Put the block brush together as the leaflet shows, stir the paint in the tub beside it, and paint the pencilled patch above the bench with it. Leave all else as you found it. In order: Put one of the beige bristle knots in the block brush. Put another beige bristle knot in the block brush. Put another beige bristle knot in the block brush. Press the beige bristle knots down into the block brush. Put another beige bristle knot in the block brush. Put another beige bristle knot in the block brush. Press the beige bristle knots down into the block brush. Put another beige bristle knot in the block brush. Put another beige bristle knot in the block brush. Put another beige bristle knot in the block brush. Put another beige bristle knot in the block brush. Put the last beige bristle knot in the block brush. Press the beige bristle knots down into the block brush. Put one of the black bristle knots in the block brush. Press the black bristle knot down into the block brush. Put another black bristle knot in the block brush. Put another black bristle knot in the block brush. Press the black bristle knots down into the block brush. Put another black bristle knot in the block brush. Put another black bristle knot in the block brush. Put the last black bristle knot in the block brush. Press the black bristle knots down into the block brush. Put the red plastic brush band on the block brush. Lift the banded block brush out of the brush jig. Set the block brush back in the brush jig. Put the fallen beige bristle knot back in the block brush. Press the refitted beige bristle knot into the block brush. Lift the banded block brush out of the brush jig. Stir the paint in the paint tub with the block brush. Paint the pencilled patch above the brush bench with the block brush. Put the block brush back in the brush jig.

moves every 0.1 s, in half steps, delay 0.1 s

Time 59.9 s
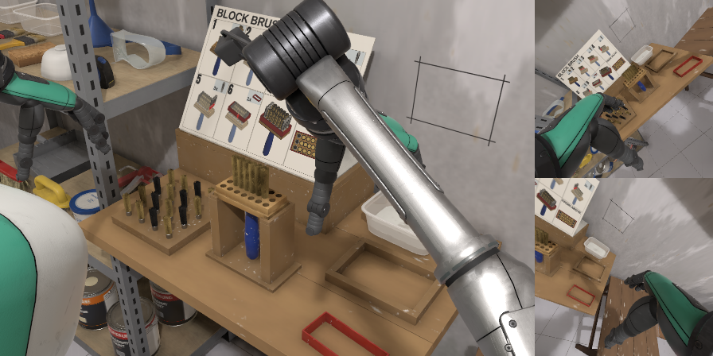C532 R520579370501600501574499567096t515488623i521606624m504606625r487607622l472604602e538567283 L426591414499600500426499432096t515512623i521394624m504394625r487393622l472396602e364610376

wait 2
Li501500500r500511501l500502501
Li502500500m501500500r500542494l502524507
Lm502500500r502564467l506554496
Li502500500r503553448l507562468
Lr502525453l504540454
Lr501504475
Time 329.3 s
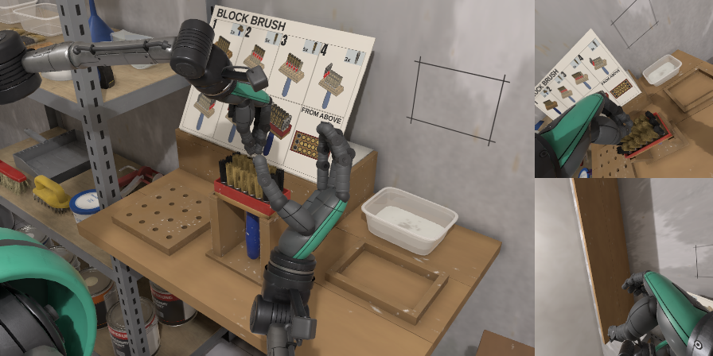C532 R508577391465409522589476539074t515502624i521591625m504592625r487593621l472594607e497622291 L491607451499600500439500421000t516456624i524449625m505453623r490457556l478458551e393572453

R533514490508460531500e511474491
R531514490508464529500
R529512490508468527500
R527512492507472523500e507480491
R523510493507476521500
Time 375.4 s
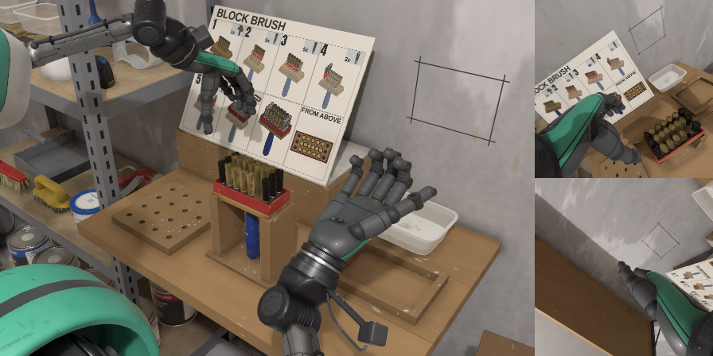C532 R532578391517403518566525571000t564596579i523580605m505584611r487579606l468568591e511629285 L480601468513599492430503428084t515503625i522404626m504404625r488403622l472404607e374578451

Lt500501500i499498500m500506499r500501500
Lt500504500i497495500m500527492r500518498l501507502
Lt500507499i495492499m501547470r501546481l504534501
Lt500507498i495493498m502544455r502554456l507555480
Lt500505498r502536450l506548455
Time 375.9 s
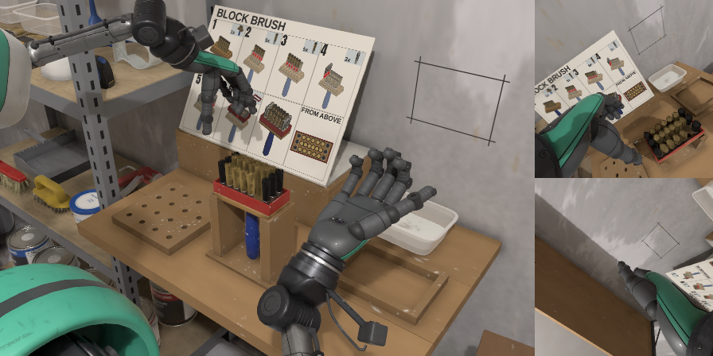C532 R532578391517403518566525571000t564596579i523580605m505584611r487579606l468568591e511629285 L480601468513599492430503428077t515507624i519398625m504431616r488424618l474415610e374578451

Lt500503499r501513467l503524455
Lm500502493l500502471
Lm500501495r500500498l500498493
Lr501500498l501500498
Ll500500498
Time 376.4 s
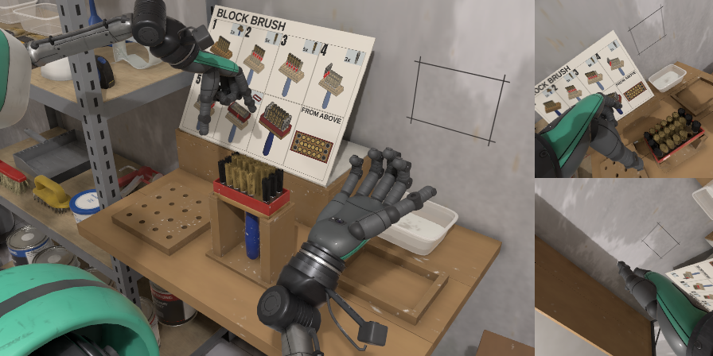C532 R532578391517403518566525571000t564596579i523580605m505584611r487579606l468568591e511629285 L480601468513599492430503428070t515512623i516397625m506457577r490460570l479462562e374577451

Lr500500498l500499497
Lr500500498l500499498
Lr500500498
Lr500500498
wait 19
L495518523497504494500t500493502i500502501
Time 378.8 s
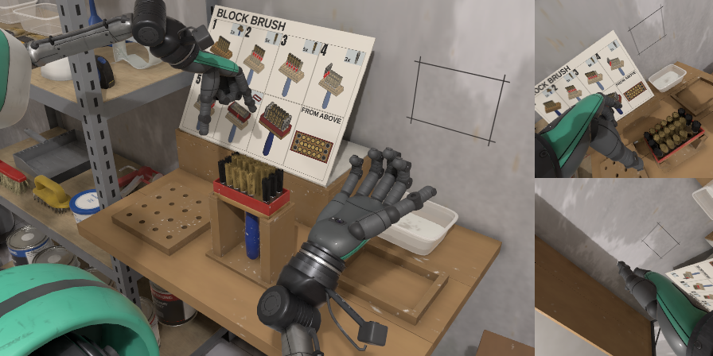C532 R532578391517403518566525571000t564596579i523580605m505584611r487579606l468568591e511629285 L480601468513599492430503428070t515512623i516396624m506457575r490460566l479461560e374578451

L492538545495508491500t500488502i499507501
L490558560492512487500t500485501i499512501
L492568560492512485500t500488497i500513497e476536499
L494578549492512485500t500491493i500511493
L497584537492510487500t500490486i500511486
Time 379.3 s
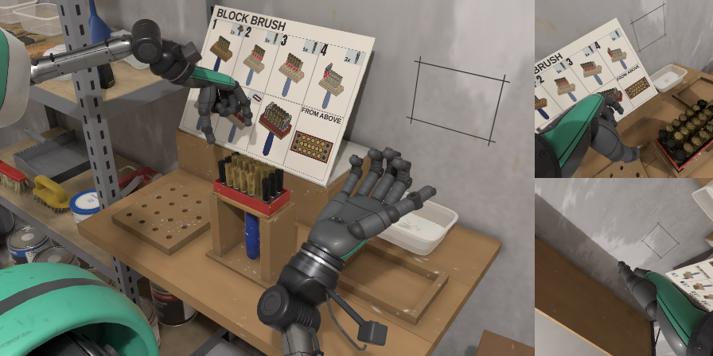C532 R532578391517403518566525571000t564596579i523580605m505584611r487579606l468568591e511629285 L479616481522596484424507435044t515494622i515413623m506457575r490460566l479461560e368586451

L499592522495506493500t501490485i501511485
L500596514t501490488i501510489
L503594508t501488494i501510495
L504592503t501490498i501509499e505528495
L504588499t500496500i501505500
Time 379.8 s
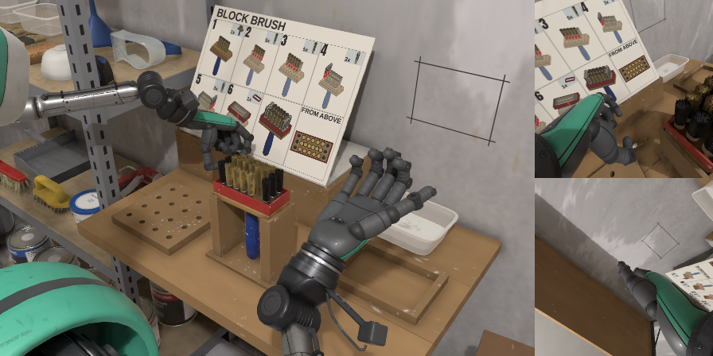C532 R532578391517403518566525571000t564596579i523580605m505584611r487579606l468568591e511629285 L480641485525595481423507437019t517478607i517429608m506457575r490460566l479461560e369596450

L504586497i500503500
L504576497t500501500
L504562497t500500499i500501500
L502534498i500502499
L500512498t500496499i501505499m500499498r500499498l500500499
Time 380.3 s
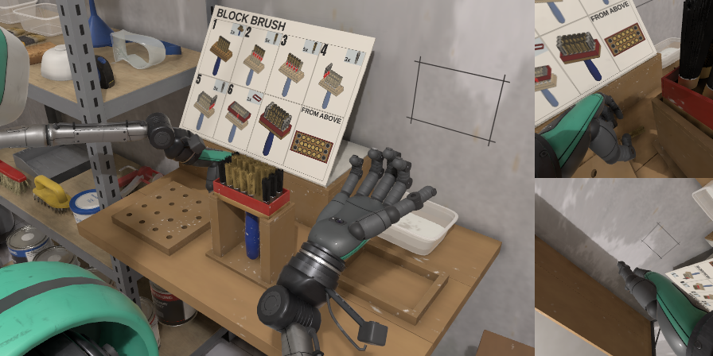C532 R532578391517403518566525571000t564596579i523580605m505584611r487579606l468568591e511629285 L480658484525595481423507437017t517477606i517432608m506457575r490460566l479461560e371603449

Lt500499500i500501500m500499499r500499500l501500500
Lt500496499i500503499m500500499r500500499l500500499
Lt500499500i499498500m500500501r500500501l500500501
Li500498500
hold
hold
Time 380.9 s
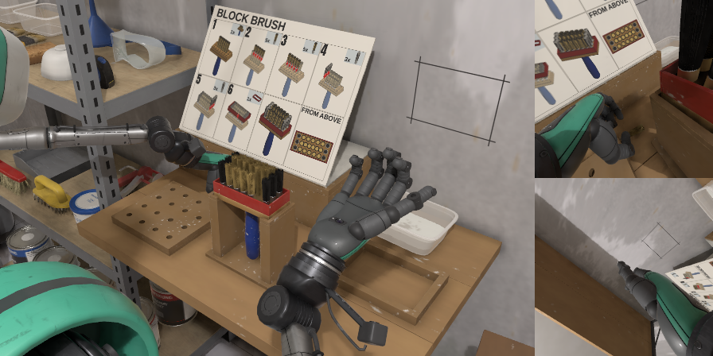C532 R532578391517403518566525571000t564596579i523580605m505584611r487579606l468568591e511629285 L480658484525595481423508437014t517474606i517433607m506456574r490460566l479461560e371603449

L504520501502500502500
L506540501503500506500
L510552501503500508500
L510548501503498506500
L506538499503498504500e518506496
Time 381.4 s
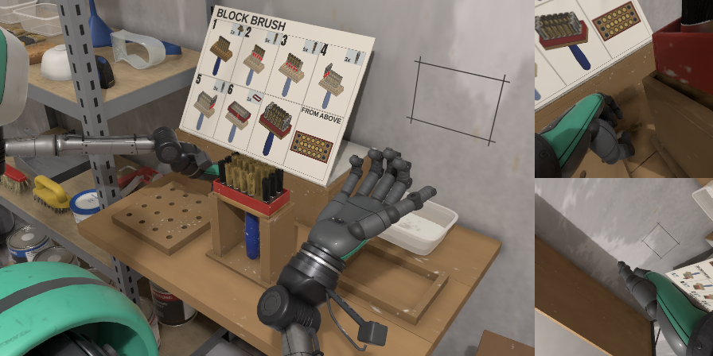C532 R532578391517403518566525571000t564596579i523580605m505584611r487579606l468568591e511629285 L482667485521596482422506437014t517474606i517432607m506456574r490460566l479461560e374606448

L502526498
L498516500
L498512500
L498508500
hold
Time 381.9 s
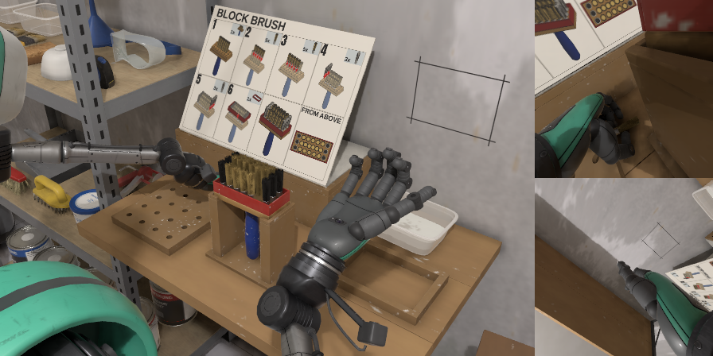C532 R532578391517403518566525571000t564596579i523580605m505584611r487579606l468568591e511629285 L483671485520597484423506437014t517474606i517432607m506456574r490460565l479461560e377607447

hold
Lt501496500i500504500
hold
Li500505500
Lt500497500i500505500
Li501505500
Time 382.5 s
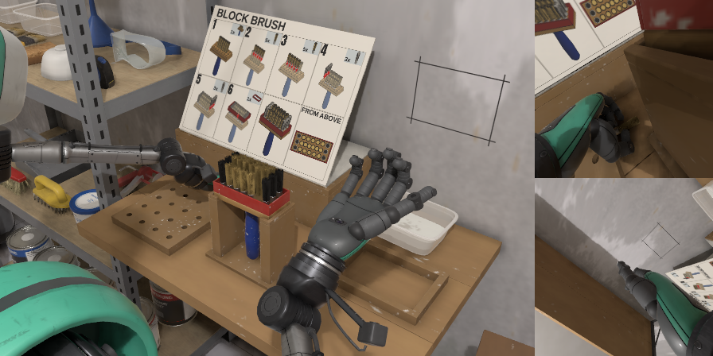C532 R532578391517403518566525571000t564596579i523580605m505584611r487579606l468568591e511629285 L483672485520597484423506437008t518470606i518436608m506456574r490459565l479461560e377607447

Li501505500
Lt500498500i501505500
Lt500497500i500505500
Lt500497500i500505500
Lt500500499i500501499l500500499
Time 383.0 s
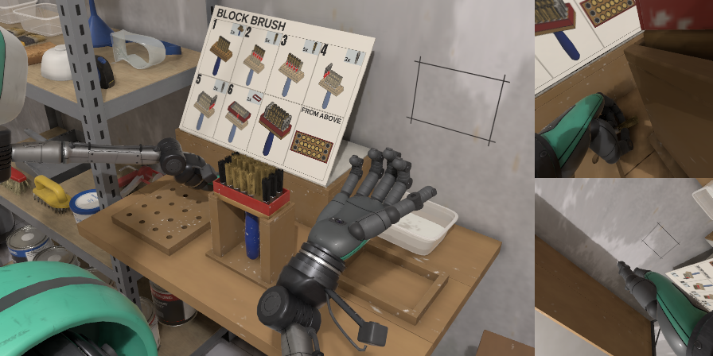C532 R532578391517403518566525571000t564596579i523580605m505584611r487579606l468568591e511629285 L483672485520597484423506437002t517467606i518443608m506456574r490459565l479461560e377607447

Lt501498498i501503497m500500497r500500499l500500497
Lr500500497l501500497
L498502500t501496499i501504499m500500497
L500494500t500497499m500500497r500500497l501499497
L500486500i500504499m500500497r500500497
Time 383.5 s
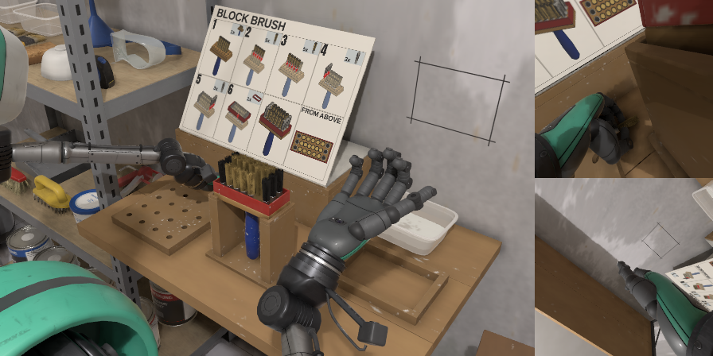C532 R532578391517403518566525571000t564596579i523580605m505584611r487579606l468568591e511629285 L482672485520597484423505437001t518466606i519443608m506456571r490459562l479461557e377607447

L500480500t499499499i500503498m500500497
L500478500m500500497r500499498l500499498
L500478500m500500499l500500499
L500480500i500502499r500499500
L500480500t500499500l500500501
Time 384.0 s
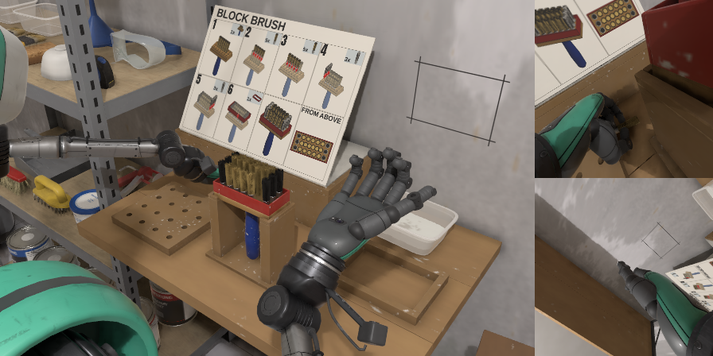C532 R532578391517403518566525571000t564596579i523580605m505584611r487579606l468568591e511629285 L482667485520597484423505437001t517466606i519443608m506456567r490459559l479460554e376606448

L498478500
L494474501
L494476501
hold
hold
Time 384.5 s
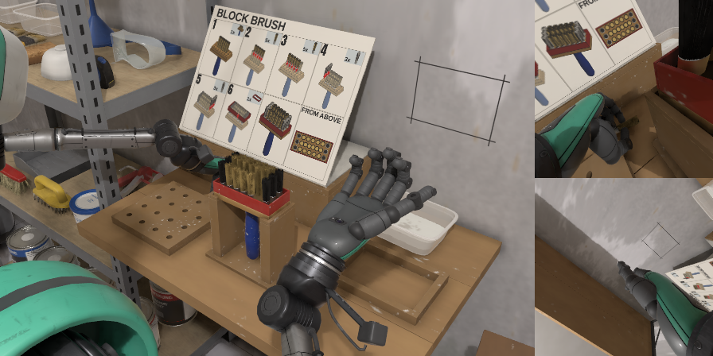C532 R532578391517403518566525571000t564596579i523580605m505584611r487579606l468568591e511629285 L482661485520597484423506437001t517466606i518443608m506456567r490458560l479459555e374603448

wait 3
L500500500
hold
L500502500
hold
L500500500
hold
Rt507491506i500503506m500501501r500499500
Rt512462525i500510516m500505506r500489497l501496499
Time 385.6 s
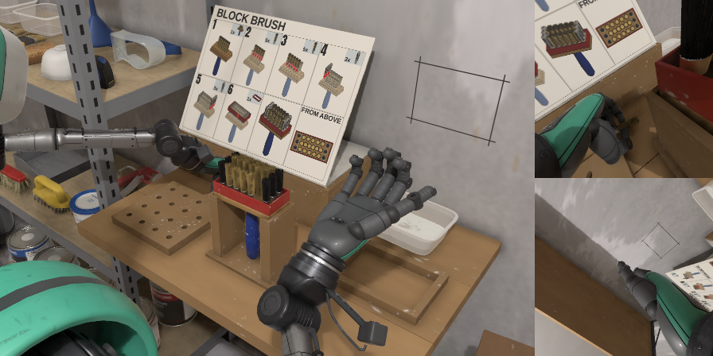C532 R532578391517403518566525571000t564596579i523581605m505584611r487579606l468568591e511629285 L482662485520597483423505437001t517466606i518443608m506456567r490458560l479459555e374603448

Rt495431541i501524517m501512511r501476487l503488495
Rt457410540i501521512m501518512r502467472l507476483
Rt446425523i501510505m501516508r503473468l509476475
Rt457455505i500500501m501510503l508484477
Rt481479497i500500501r501496489l507493486
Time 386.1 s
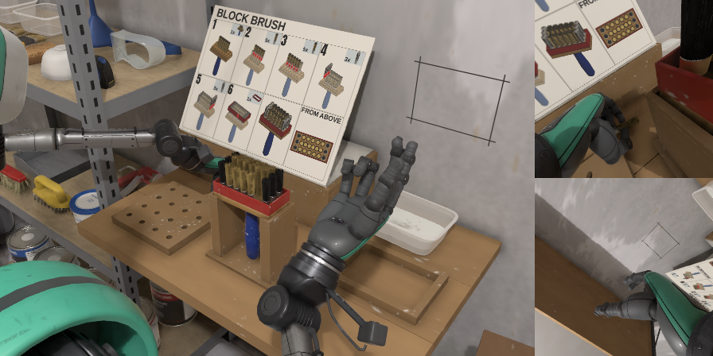C532 R532578391517403518566525571081t540508626i524606624m506602624r489545580l473545576e511629285 L482662485520597483423505437001t517466606i518443608m506456567r490458560l479459555e374603448

Rt489492497r500499494l502498493
Rr500499496l502500496
R498498502500500498500t495500500l501500498
R495496509495500495500l500500499
R488492520488502487500
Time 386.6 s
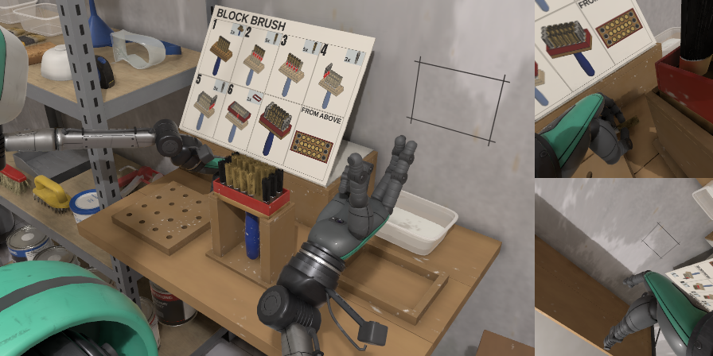C532 R532578391516403518566524571096t516487623i524604625m506606625r490540567l479539560e511629285 L482662485520597483423505437001t517466606i518443608m506456567r490458560l479459555e374603448

R482486533481504478500
R474482546474506467500
R465480557466508458500t500499500e513494522
R454478567463508448500
R445480572459508437500e518490530
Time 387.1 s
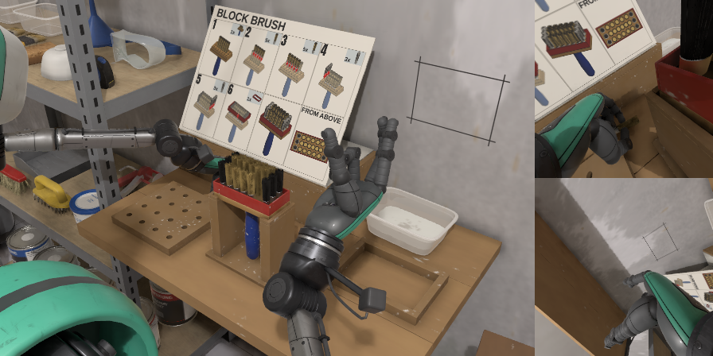C532 R524574403491409540576520562096t515488623i524604625m506606625r490540566l478539560e514627291 L482662485520597484423505437001t517466606i518443608m506456567r490458560l479459555e374604448

R437484575458510427500
R433490573461510418500e522480531
R430496568464510410500e523476533
R429504562467508405500e523474533
R433512555471506403500e523470533
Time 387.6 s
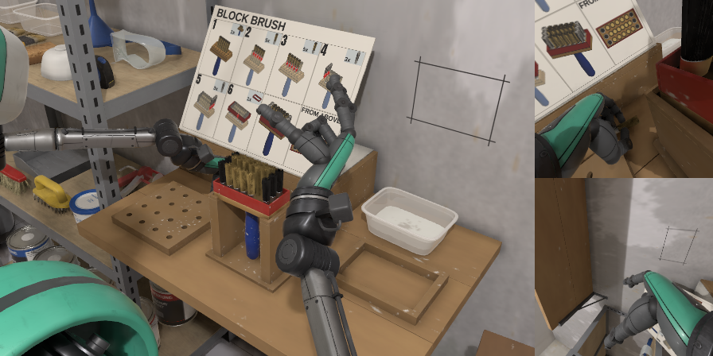C532 R507572422449445566583487554096t515487623i524604625m506606625r490540566l478539560e519624298 L482662485520597484423505437001t517466606i518443608m506456567r490458560l479459555e374603448

R440518546477504400500
R448522535483500401500
R457526526486498407500e518470528
R466526519491494412500e521464523
R477522511496494420500e519464520
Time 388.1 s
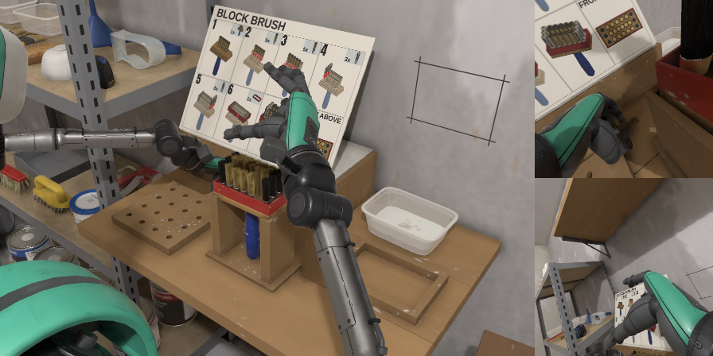C532 R490580434433520572544433560096t515488623i524604625m506606625r490540566l478539560e525615309 L482662485520597483423505437001t517466606i518443608m506456567r490458560l479459555e374604448

R485520506497492432500e512472517
R490516503499492446500
R494512501498494458500
R496508499498496472500e507484505
R498502500500498486500
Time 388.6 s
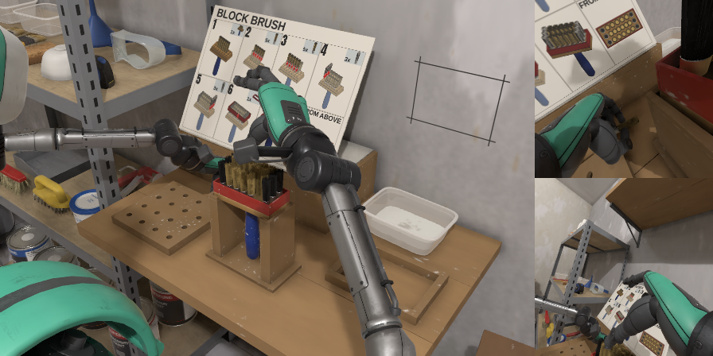C532 R488586436447552568504422563096t515488623i524604625m506606625r490540566l478539560e526611312 L482662485520597483423505437001t517466606i518443608m506456567r490458560l479459555e374604448

R500500500
L500498500
hold
hold
L496472501
L490446503
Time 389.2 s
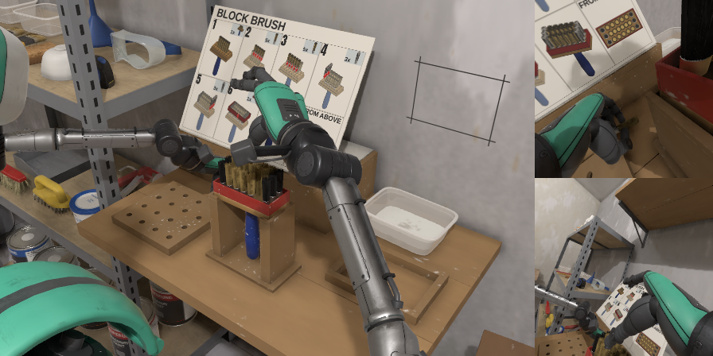C532 R488587436450555567498422563096t515488623i524604625m506606625r490540566l478539560e527609312 L482661485520597483423505437001t517466606i518443608m506456567r490458560l479459555e374603449

L486426502e479466509
L485422496
L485416494498502498500
Rt500505501i500498500m500496500 L483414490493502495500
Rt500510501i500492500m500491500 L482414488489502491500t500498498
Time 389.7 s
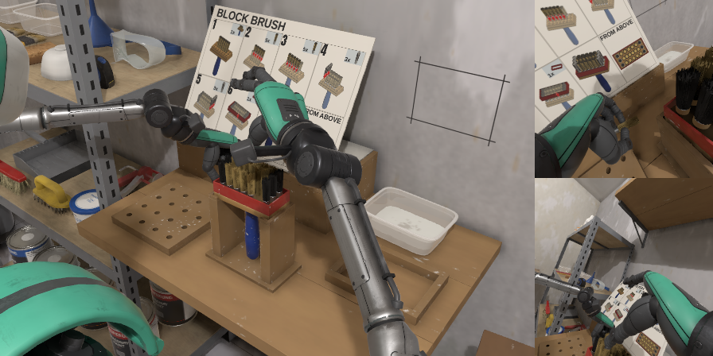C532 R488587436450555567498422563096t515488623i524604625m506606625r490540566l478539560e527610312 L478641485522596483423506437001t517466606i518443608m506456567r490458560l479459555e367595450

Rt500514501i500489500m500487500 L482414484484502488500t500497498i501504499
Rt500512501m500487500 L485414478482502484500t500496498m500500499r499500499l500500499e472478500
Ri500491499m500487500 L488416469482504484500i501505498m500499498
Rt500503499i500488500m500488500 L491420461482504484500r500500498l500500498
Rt500502498i500487500m500488500 L492424455482502484500
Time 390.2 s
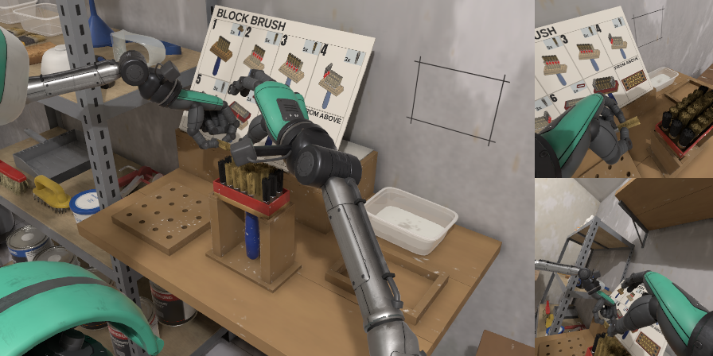C532 R488587436450555567498422563069t515504626i523589625m506588625r490540566l478539560e527609312 L475619478532589469422507437001t517466606i519444608m506456566r490458559l478459554e360591450

Rt500507499i500488500m500488500 L499430444482502484500m500500499
Rt500511500i500488500m500488500 L506438435482504484500
Rt500511500i500489500m500489500 L511450430482504484500
Rt500511500i500495500m500496500 L514460425482504486500
Rt500511500i500496500m500496500 L519472427484502486500e494496499
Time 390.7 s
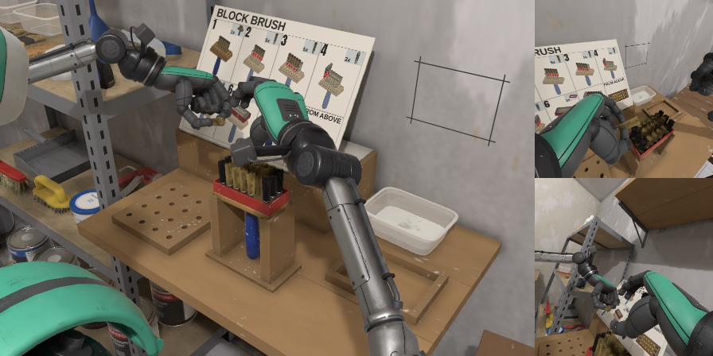C532 R488587436450555567498422563043t515513625i524571625m506571625r490540566l478539560e527609312 L475603464543579456422508438001t517466606i519444608m506456565r490458558l478459553e356590449

Rt500507500i501500500m500500501 L521480433484502486500t500497498i500503498
Rt500502500i500496500m500496500r500500499l501500499 L520486441486502488500t500498499i500503499m500500501r500500501l501500501
Rt500501500i500499500m500499500l501500500 L518490449489502491500m500500502
Rt500501500 L510494468493502495500r500500502
Rt500507499i500498499m500498499r500500499l500500499 Lm500500502l500500501
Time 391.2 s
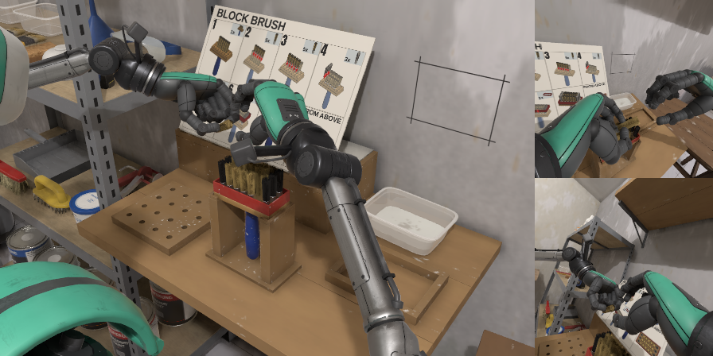C532 R488587436450555567498422563030t515522625i524567625m506567625r490540566l479539559e527609312 L481597447550568446422508438001t517466606i518443609m506456566r490458559l479459553e355590449

Rt500503500i500501500m499500500r500500501l499500500
Rt500503500i500499500m500499500r500500501l500501500
Ri500501500m500501500r500500501l500500501 L500500500
hold
Ri500501500m500501500
L500500500
R496504501
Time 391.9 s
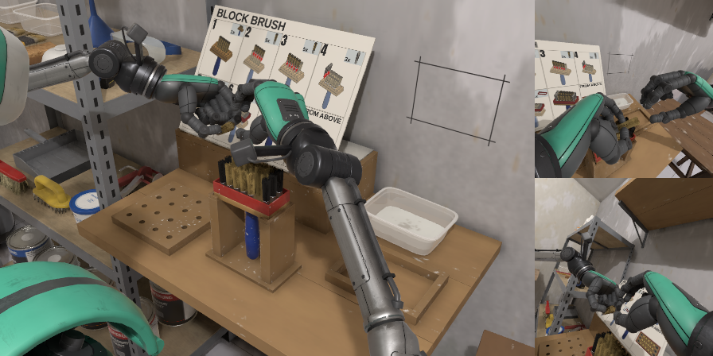C532 R488587436450555567498422563025t515527624i524567625m506567625r490540566l478539560e527609312 L481597445550567445422508439001t517466606i518443609m506456567r490458560l479459554e355590449

R488510504
R481514511
R480516517
R484516518
R488514514
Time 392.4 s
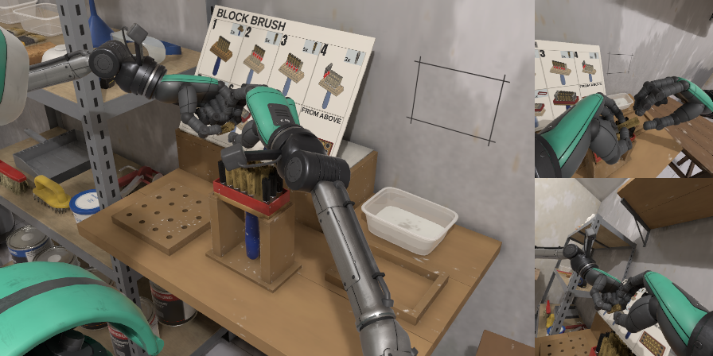C532 R484590439450555567498422563025t515527624i524567625m506567625r490540566l478539560e526611315 L481597445550567445422508439001t517466606i518443609m506456567r490458560l479459554e355590449

R491508509
hold
hold
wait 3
R502500498
hold
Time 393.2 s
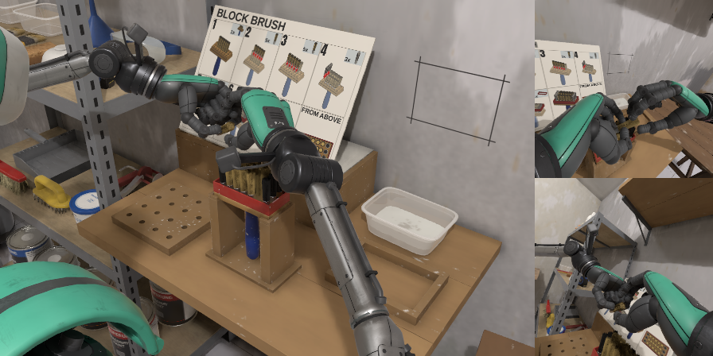C532 R483591440450555567498422563025t515527624i524567625m506567625r490540566l478539560e526611316 L481597445550567445422508439001t517466606i518443609m506456567r490458560l479459554e355590449

hold
Li501504497
hold
hold
R498500500
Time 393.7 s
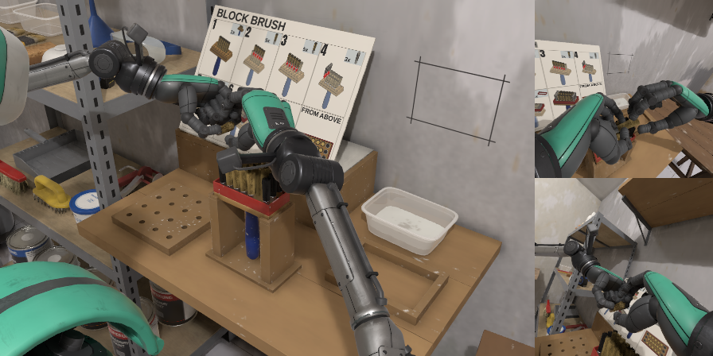C532 R483592440450555567498422563025t515527624i524567625m506567625r490540566l478539560e526611316 L481597445550567445422508439001t517466606i519444608m506456567r490458560l479459554e355590449

R498502500t500503500i500498500m500498500
Rt500505500i500496500m500496500
Rt500505500m500496500
Rt500505500i500496500m500496500
Rt500504500i500496500m500496500
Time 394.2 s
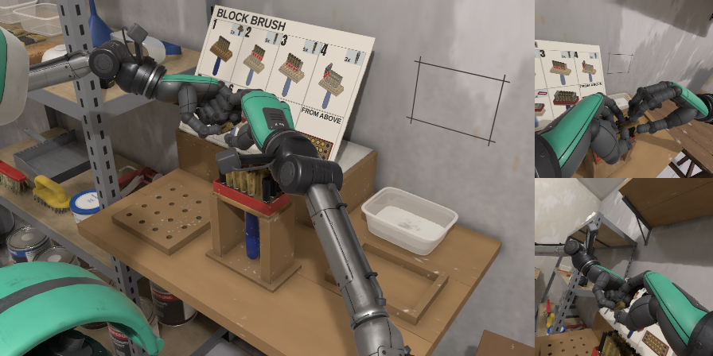C532 R483592440450555567498422563017t515531624i524564625m506564625r490540566l478539560e526611316 L481597445550567445422508439001t517466606i519443608m506456567r490458560l479459554e355590449

Rt500504500i500496500m500496500
Rt500504500i500496500m500496500
Rt500505500i500496500m500495500
Rt499500500i500495500m500501500
Ri500495500m500501500
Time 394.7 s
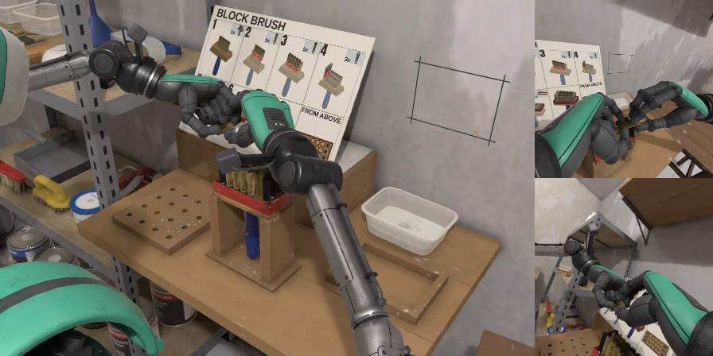C532 R483592440450555567498422563008t516536625i524558625m506559626r490540566l478539560e526611316 L481597445550567445422508439001t517466606i519443608m506456567r490458560l479459554e355590449

Rt500502499i500498500m500499499
Rt501509498i499499499m500496499r500500499l501500499
Rt501510498i499499499m500495499r500500497l501500497
Rt501510497i499497498m500495498
Rm500494497r500500497
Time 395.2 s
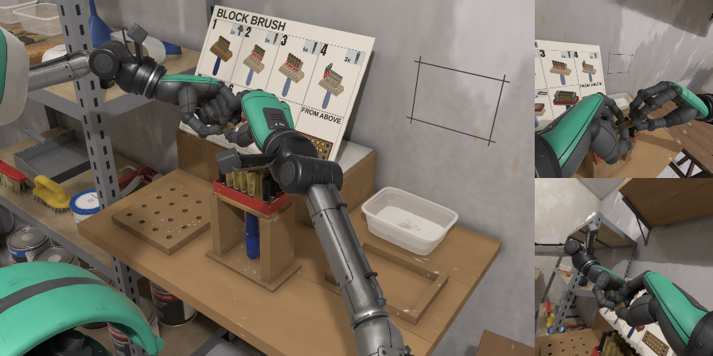C532 R483592440450555567498422563006t515537625i524557625m506560626r490540565l479539558e526611316 L481597445550567445422508439001t517466606i519443608m506456567r490458560l479459554e355590449

Rt500508497r500500497l501500497 Lt501499500i501503499
Rr500500497 Li500501500
Lt500501500i500499500
Rm499494498r500500497l500500498
Lt500502500i500498499
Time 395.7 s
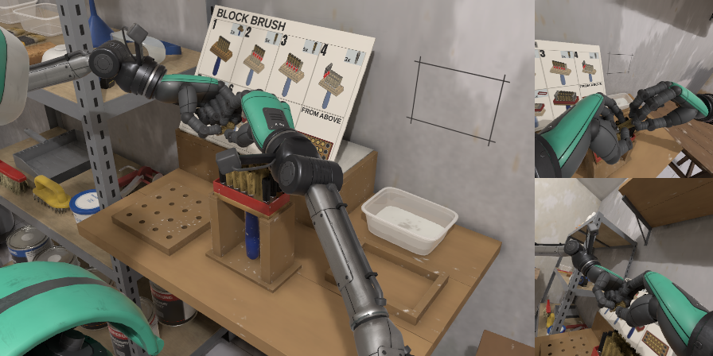C532 R483592440450555567498422563006t515537624i524556625m507559625r490540561l479539555e526611316 L481597445550567445422508439002t517466607i519443609m506456567r490458560l479459554e355590449

Rr500501497l500501498 Lt500503501i500497500
Lt500506501i499493499m500500501r500500501l500500501
Rt500509498l500501499 Lt499510500i498488500m500501504r500500502l500501502
Rt500509497r499501499l500501499 Lt499509500i498488500m500501505l500501504
Li499492500m500501505r500500502l501502503
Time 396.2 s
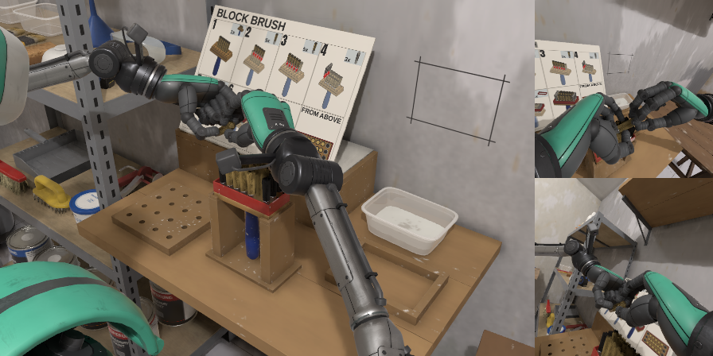C532 R483592440450555567498422563005t515537624i524556625m506559625r490540558l479540552e526611316 L481597445550567445422508439015t517475607i517433608m506456570r490458561l478460556e355590449

Rr500501499l500501499 Lt500502500m500500503r500500502
Rt499509497m500493497r500501499 Ll500500502
L496498503r499500502
Rt499510497r500501499 L480498517
Rr500501499 L462500531
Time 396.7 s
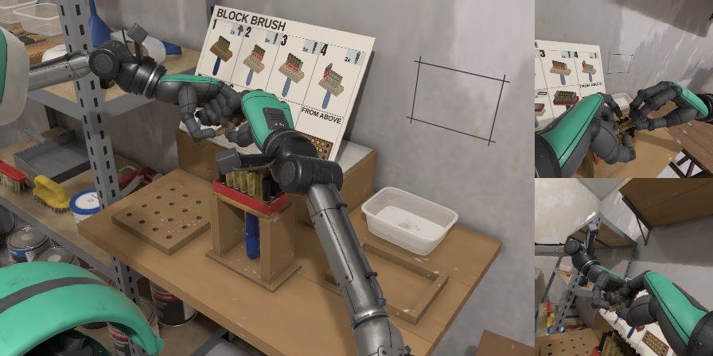C532 R483592440450555567498422563005t515537624i524556625m506559625r490542557l478541551e526611316 L480597446550567445421508439021t517479607i517427608m506457574r490458564l478461559e354590449

L447510539r500501501
L441522540
L438534534
Rt499511497i499496499m500492497 L441542526r500501501
L446542521
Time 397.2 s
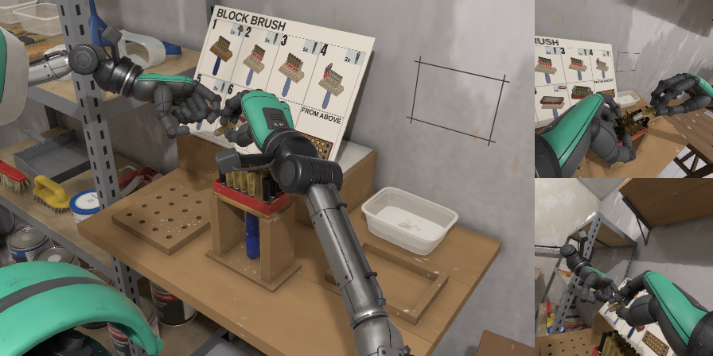C532 R483592440450555567498422563005t515538624i524556625m506559625r490542556l478541551e526611316 L466603455550567445422508438021t516479607i517427608m506457574r490459565l478461560e341592444

Rt499511496 L456538518
L473524512
hold
hold
hold
